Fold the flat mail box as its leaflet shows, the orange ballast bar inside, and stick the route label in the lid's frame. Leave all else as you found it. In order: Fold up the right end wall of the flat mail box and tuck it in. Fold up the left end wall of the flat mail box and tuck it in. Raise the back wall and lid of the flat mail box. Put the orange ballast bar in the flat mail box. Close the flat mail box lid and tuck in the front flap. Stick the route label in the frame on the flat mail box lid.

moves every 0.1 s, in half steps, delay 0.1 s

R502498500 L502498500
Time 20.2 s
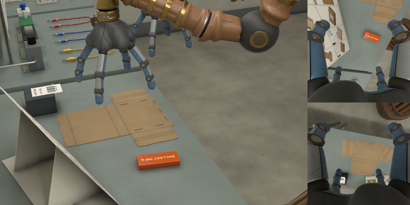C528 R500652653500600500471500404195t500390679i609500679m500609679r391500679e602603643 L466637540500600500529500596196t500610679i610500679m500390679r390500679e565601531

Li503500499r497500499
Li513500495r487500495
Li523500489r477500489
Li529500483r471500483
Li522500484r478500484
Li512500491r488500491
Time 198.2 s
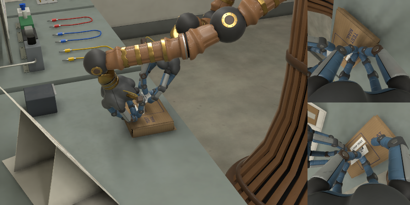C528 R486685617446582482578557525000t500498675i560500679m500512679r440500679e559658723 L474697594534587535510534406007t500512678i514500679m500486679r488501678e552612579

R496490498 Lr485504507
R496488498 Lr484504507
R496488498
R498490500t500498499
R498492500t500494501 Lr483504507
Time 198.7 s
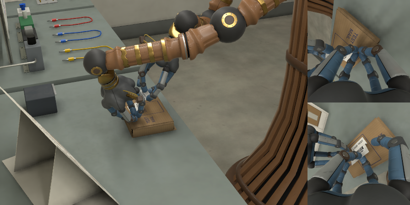C528 R485683616446582482578557525000t500500673i560500679m500513680r440500679e556657722 L474697594534587535510534406007t500512678i514500679m500486679r488501678e552612579

R498494500t500492502
R498496500t500497500m500488493 Lr483503507
Rt500504496
Rt500514491m500492495 Lr482503507
hold
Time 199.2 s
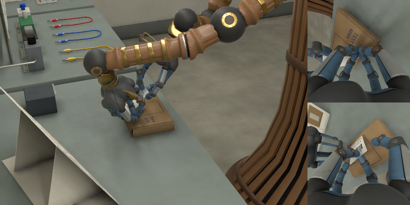C528 R484681616446582482578557525000t500491675i560500679m500507677r440500679e555657722 L474697594534587535510534406007t500512678i514500679m500486679r488501678e552612579

hold
Rt500513491 Lr482503507
R500502500t500515490m500490494
Rt500517488m500491494 Lr481502508
Rt500517489m500490494
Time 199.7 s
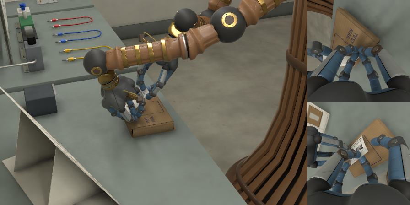C528 R484682616445582482578557525000t500497673i560500679m501511679r440500679e555657722 L474697594534587535510534406007t500512678i514500679m500486679r487501678e552612579

Rt500511492m500488494
Rt500505496m500488493
hold
R502498498500502500500 L508522504t500521508r480502508
R504492498 L508520504
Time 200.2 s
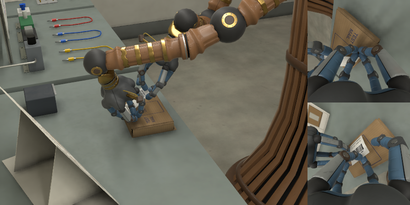C528 R484682616446582482578557525000t500503670i560500679m501515680r440500679e555657722 L474697594534587535510534406007t500512678i514500679m500486679r487500678e552612579

R506492500500504500500 L508520502
R510496500500506500500
R510504500 Lt500519508r480500508
R506510500
R506514502
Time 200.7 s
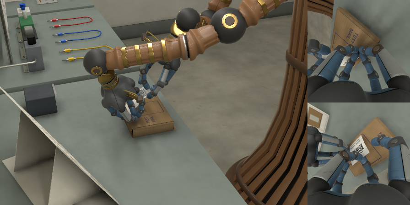C528 R486681616445582484579557522000t500503670i560500679m501515680r440500679e556657721 L474696595533587535510534406008t500513678i514500679m500486679r487501678e552612579

R510518502502500498500 Lt500518508
R512520504502500496500 Lr479499509
R514522505500500494500
R514524505500500494500
R512524504502500494500 L508520502r479499509
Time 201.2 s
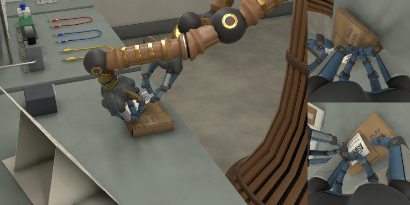C528 R489686617447584485580555522000t500503669i560500679m501515680r440500679e559658721 L474696595533587535510534406008t500513678i514500679m500486679r487501678e552612579

R510522504502500494500 Lt500517508r479498509
R508522502502500494500
R506520500502500494500
R504516500502500492500 Lr478498508
R502512502
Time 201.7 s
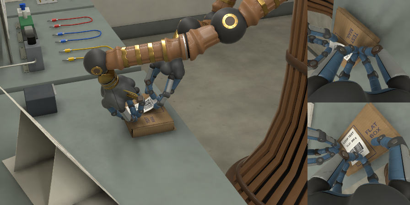C528 R491692618452587486583550523000t500503669i560500679m501515680r440500679e560659721 L474696595533587535510534406008t500513678i514500679m500486679r487501679e553612579

R500508502500500496500 L508520502r478498508
R500504502 Lt500517507
hold
hold
L508510502
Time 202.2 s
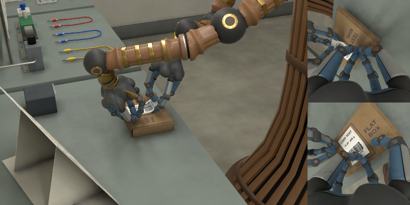C528 R492694618455588487585547523000t500503670i560500679m500515680r440500679e560659721 L474696595533587535510534406007t500513678i514500679m500486679r486500679e553612579

L508502502
L508494502
L508490504t500512505r484501506
L509492518t500507503r490502504
L509496534t500501501r495502502
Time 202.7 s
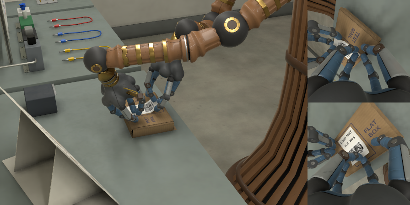C528 R492695618455588487585547523000t500503670i560500679m500515680r440500679e560659721 L475694595533588535510534406019t500524683i514500679m500486679r474498684e554615577

R502500502 L506500548500502500500t500496499r500501500
L502504556t500489496r503501499
L500508548t500489495r505500498
L503514532r507499498
L505520518r508497497
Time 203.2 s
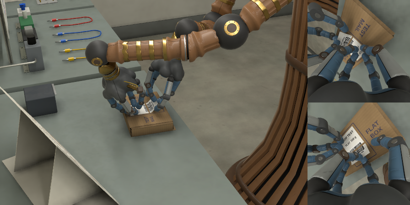C528 R492694618455588487585547523000t500503669i560500679m501516680r440500679e560659721 L474694606533588534509533406012t500517681i514500679m500486679r475503683e555618581

R498502498 L510524510t500499499r507495497
L512526506r506494498
L516526507502500496500r505494499
Lr503494500
hold
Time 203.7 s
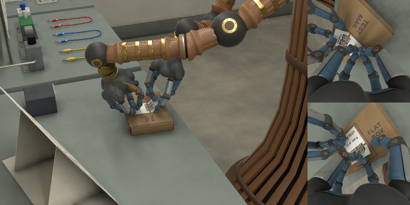C528 R492694618455589487585546524000t500504669i560500679m501516680r440500679e560659721 L473696607532588534509533406008t500513678i514500679m500486679r485502679e554617583

Lr502494500
Lt500502501
L518520509t500502502
R498502500 L514518505t500503502r502494501
R500500500 L510516502
R500500500 L510516504t500505503r502495501
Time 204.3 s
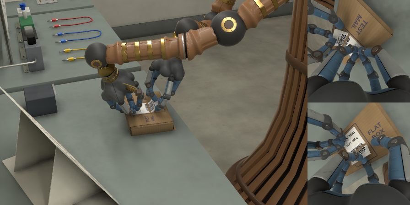C528 R492694618455589487585546524000t500504669i560500679m501516680r440500679e560659721 L473697607532588534509533406006t500511678i514499679m500486679r486500678e553616583

Lt500506503
R500500500 L512514506t500507503
Lr500497501
Rt500488509m499504500 Lt500508504
Rt500490503m498506500 Lt500508504r499497501
